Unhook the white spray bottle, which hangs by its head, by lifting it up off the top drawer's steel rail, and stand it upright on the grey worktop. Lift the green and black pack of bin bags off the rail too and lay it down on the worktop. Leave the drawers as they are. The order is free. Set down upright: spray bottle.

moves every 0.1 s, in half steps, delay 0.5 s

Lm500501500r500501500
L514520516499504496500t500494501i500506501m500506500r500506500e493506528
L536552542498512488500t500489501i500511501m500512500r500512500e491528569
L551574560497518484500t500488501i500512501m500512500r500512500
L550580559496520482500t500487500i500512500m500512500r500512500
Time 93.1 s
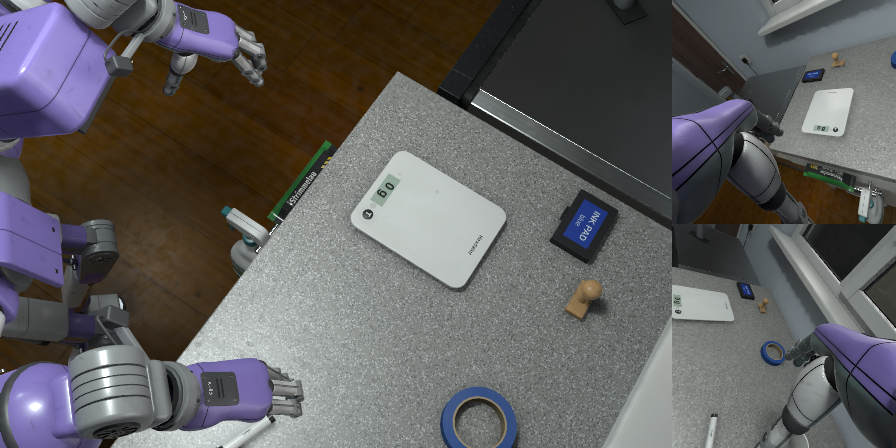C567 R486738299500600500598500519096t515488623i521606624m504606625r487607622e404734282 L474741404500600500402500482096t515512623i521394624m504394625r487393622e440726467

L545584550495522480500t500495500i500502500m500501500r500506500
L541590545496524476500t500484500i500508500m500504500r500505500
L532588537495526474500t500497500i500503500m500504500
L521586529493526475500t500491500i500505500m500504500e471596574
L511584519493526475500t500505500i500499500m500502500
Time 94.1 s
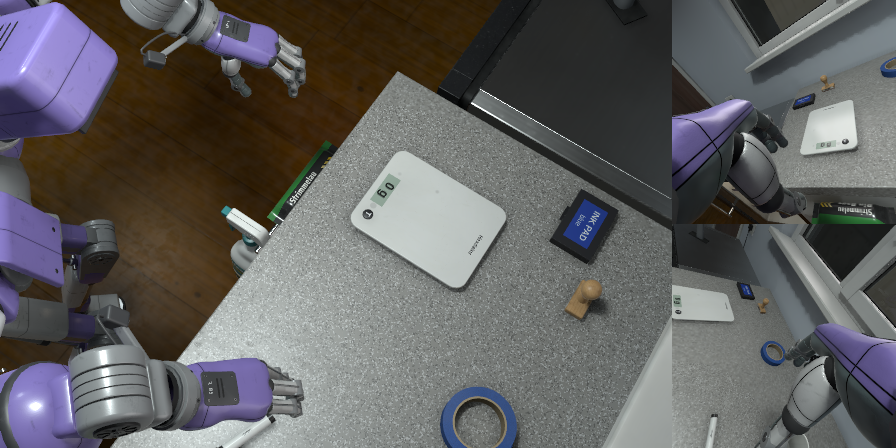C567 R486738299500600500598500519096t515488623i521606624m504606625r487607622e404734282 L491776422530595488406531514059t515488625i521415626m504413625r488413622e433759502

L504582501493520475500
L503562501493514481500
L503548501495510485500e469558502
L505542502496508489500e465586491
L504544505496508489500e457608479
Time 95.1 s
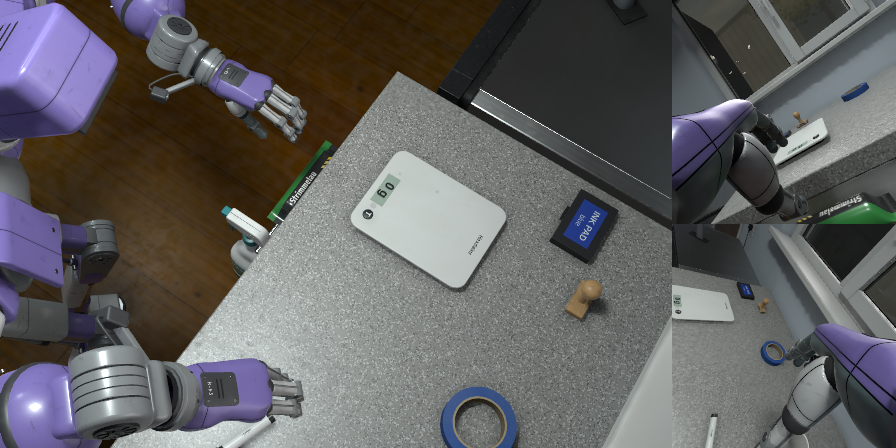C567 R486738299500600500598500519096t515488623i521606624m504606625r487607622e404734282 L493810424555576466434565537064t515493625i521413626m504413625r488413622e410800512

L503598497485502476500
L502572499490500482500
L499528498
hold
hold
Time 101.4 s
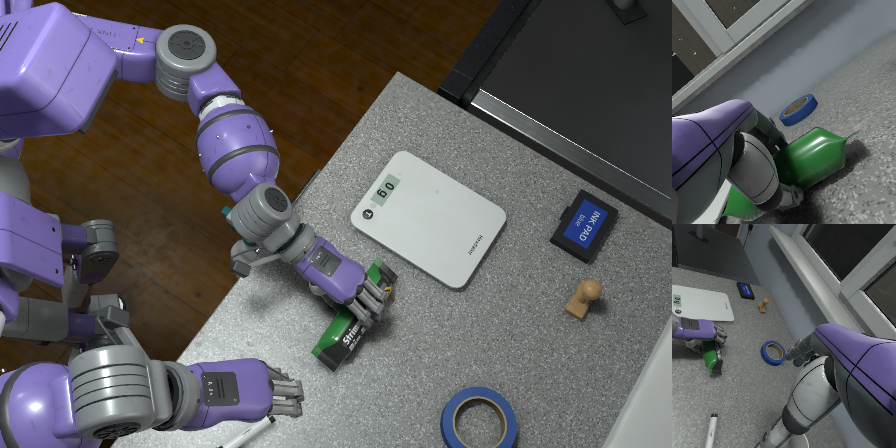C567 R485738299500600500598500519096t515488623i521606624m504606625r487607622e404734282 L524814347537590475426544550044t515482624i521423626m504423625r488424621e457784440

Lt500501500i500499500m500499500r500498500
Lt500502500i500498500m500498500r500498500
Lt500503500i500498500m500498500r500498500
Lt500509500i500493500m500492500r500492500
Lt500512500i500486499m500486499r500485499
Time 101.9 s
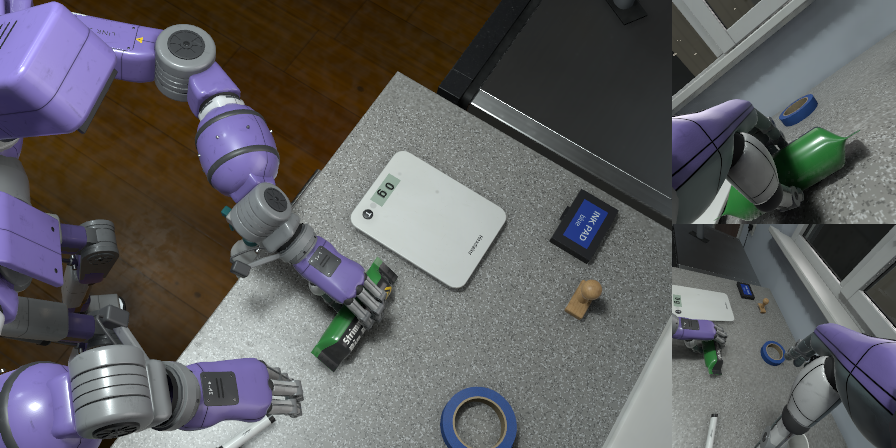C567 R486738299500600500598500519096t515488623i521606624m504606625r487607622e404734282 L524815347537590475426545550047t515484624i521422626m504422626r488423622e457784440

Li500489499m500489499r500488500
Li500495500m500495500r500495500
Li500502500m500502500r500501500
Lt501503500
L496482506e505478509
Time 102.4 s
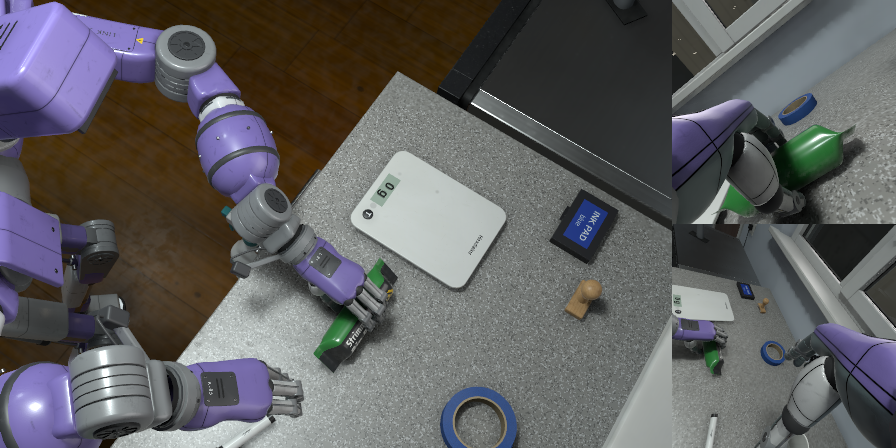C567 R486738299500600500598500519096t515488623i521606624m504606625r487607622e404734282 L524815347537590475426544550060t514490624i521415626m504415626r487415622e457785440

L486450514t501503500r500501500e508450523
L472430529497498503500t500501500e505452545
L462434548491498505500e500480566
L453458565484496508500t500499500
L446480581479496512500
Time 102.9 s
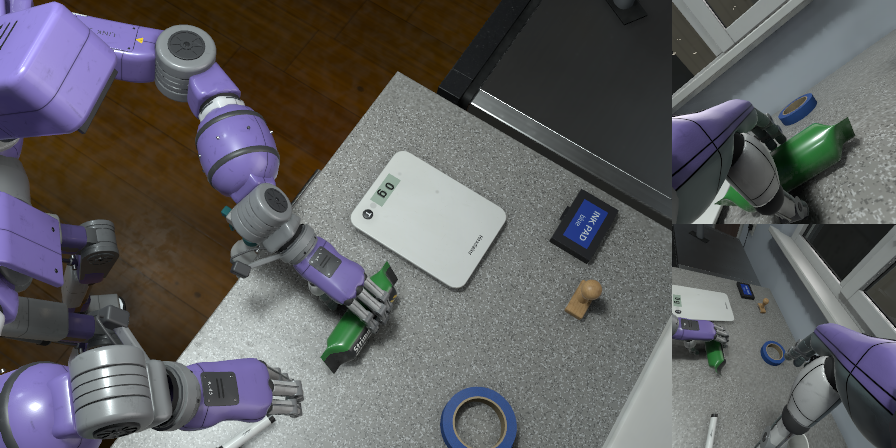C567 R486738299500600500598500518096t515488623i521606624m504606625r487607622e404734282 L524814347536590475426544550073t515497625i521410625m504409625r488408621e457783441

L443498590475496513500
L439510598475494513500
L438512600475494513500
L438506600473494514500
L438506600474494516500
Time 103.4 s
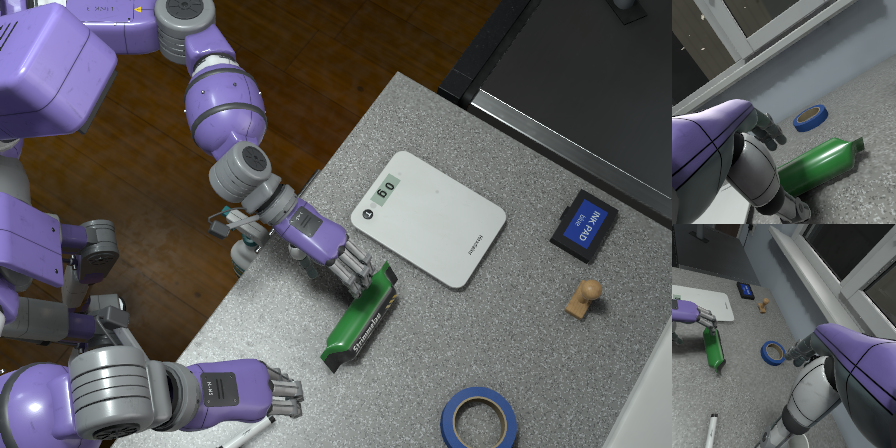C567 R486738299500600500598500519096t515488623i521606624m504606625r487607622e404734282 L515801358534589469423545545073t515498625i521410625m504409625r488409621e458778454

L441510597474496516500
L444514594473496514500
L445514596473494514500
L443522592471490514500
L446534581471488514500
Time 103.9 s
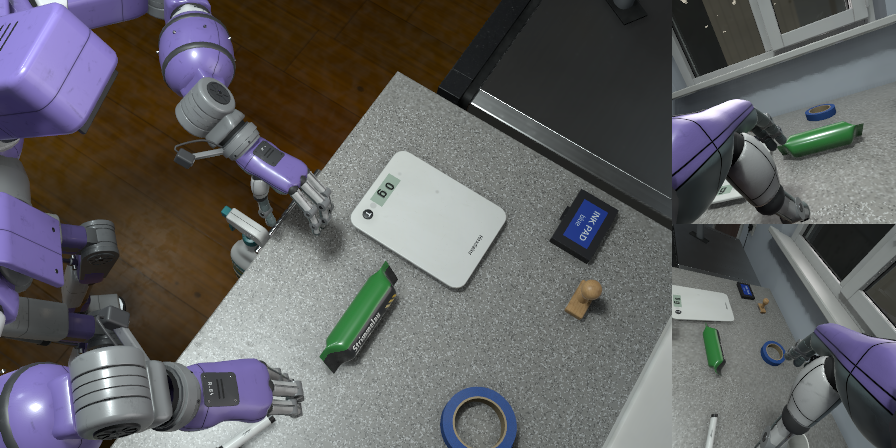C567 R486738299500600500598500519096t515488623i521606624m504606625r487607622e404734282 L497802385526582449415545529073t515497625i521410625m504409625r488409621e443790488

L454550567470486517500
L462564554470482517500
L468574537473480514500e408568503
L477578525475480513500e413586482
L483578517477480512500e409602460
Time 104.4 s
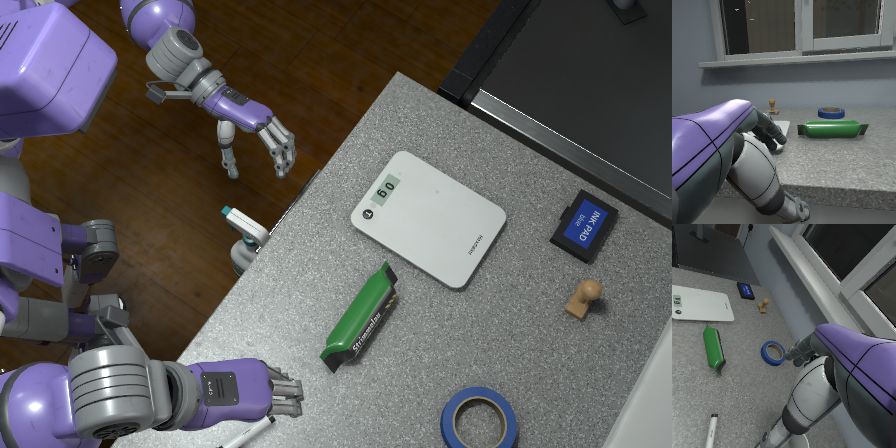C567 R486738299500600500598500519096t515488623i521606624m504606625r487607622e404734282 L484805406521571433409540514073t515497625i521410625m504409625r488409621e423795507

L486578509477478512500e406612438
L487580505479478512500e400610416
L485590505477476514500e395602401
L485600505477474514500e393584389
L487610498477474512500e401572376
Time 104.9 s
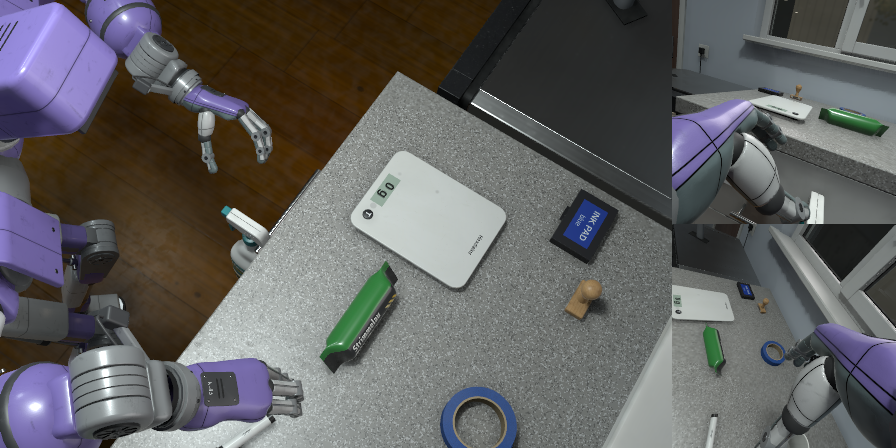C567 R486738299500600500598500519096t515488623i521606624m504606625r487607622e404734282 L476824417526555420405527488073t515497625i521410625m504409625r488409621e392815510

L491614486478474510500e415560362
L491618475482474510500e431548359
L492610471486476507500e450530369
L489608468489478506500e464520379
L488600466493480505500e478512395
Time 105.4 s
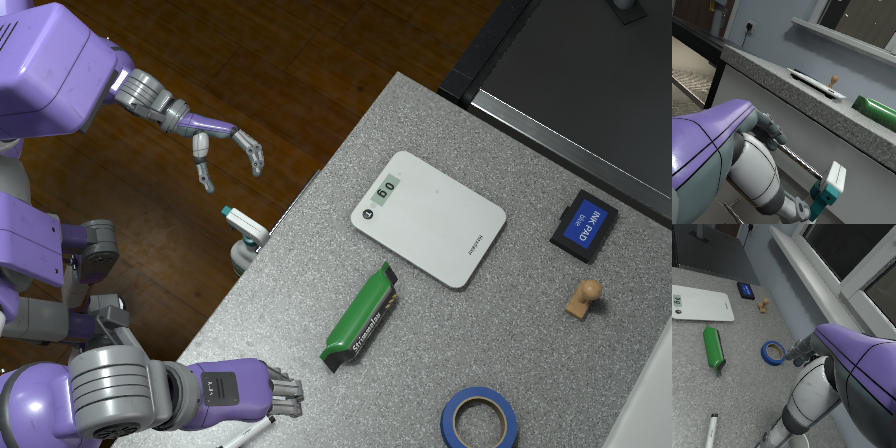C567 R486738299500600500598500519096t515488623i521606624m504606625r487607622e404734282 L473843418536543417407513467073t515497625i521410625m504409625r488409621e372835492

L491562475497488503500e490506436
L498524488498496501500e497500473
hold
hold
hold
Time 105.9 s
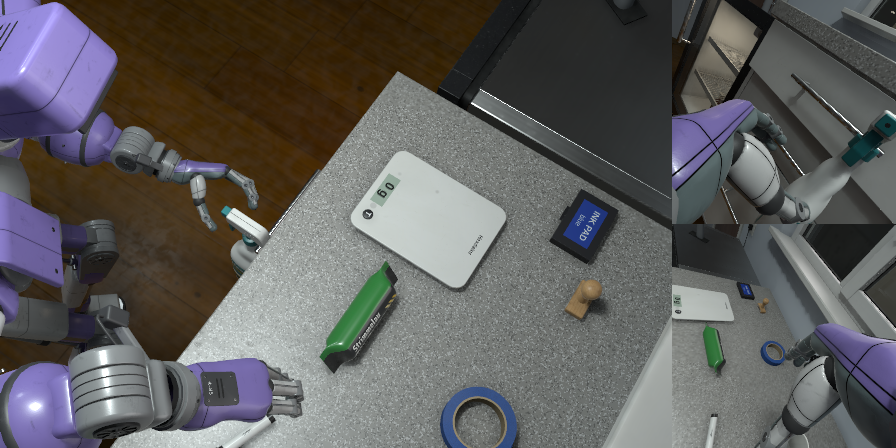C567 R486738299500600500598500518096t515488623i521606624m504606625r487607622e404734282 L471872412550535421415501447073t515497625i521410625m504409625r488409621e356845459

L517504477t500503500i500497500m500497500r500497500
L535508454t500508500i500491500m500492500r500492500
L541508443t500508500m500492500r500492500
L537506449
L530506458m500498500
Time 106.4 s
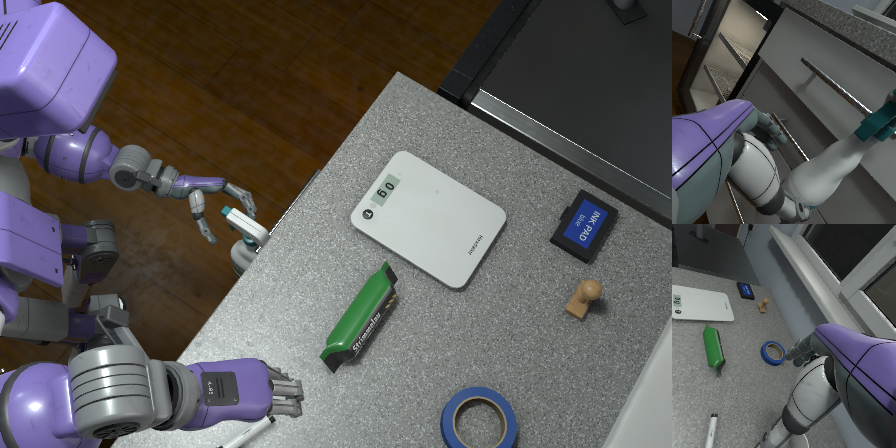C567 R486738299500600500598500518096t515488623i521606624m504606625r487607622e404734282 L470877410553534422417500444073t515497625i521410625m504409625r488409621e355846451

L523504469
L511502483
hold
hold
hold
